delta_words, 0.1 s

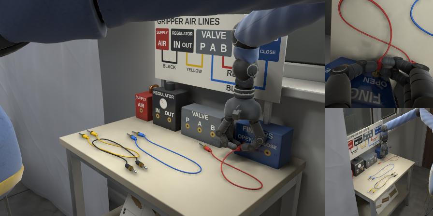R 247 407 871, 1 100 3, -84 0 54, 7, tips 0 -15 158, 15 15 159, -15 13 161. Camera 447, 0 29 96, 100 1 0

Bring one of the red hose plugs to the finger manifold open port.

R left 1 cw 1 open 1t500497500i500503500m500503498
